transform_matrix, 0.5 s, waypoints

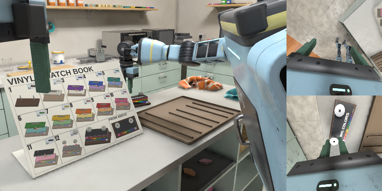R 534 -581 81, 0 0 -100, -92 40 0, 26. L 450 300 335, 1 0 -100, 0 -100 0, 110. Base. Camera 230 571 434, 18 -94 -30, -98 -19 0
right matrix: -0.401 -0.916 0.002 0.534 -0.916 0.401 0.002 -0.581 -0.003 -0.001 -1.000 0.081; gripper: 0.026
left matrix: 1.000 -0.002 0.007 0.450 -0.002 -1.000 0.001 0.300 0.007 -0.001 -1.000 0.335; gripper: 0.110
base: 0.000 0.000 0.000

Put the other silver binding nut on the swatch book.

right matrix: -0.401 -0.916 0.002 0.536 -0.916 0.401 0.002 -0.581 -0.003 -0.001 -1.000 0.076; gripper: 0.000
left matrix: 1.000 -0.002 0.006 0.451 -0.002 -1.000 0.001 0.300 0.006 -0.001 -1.000 0.335
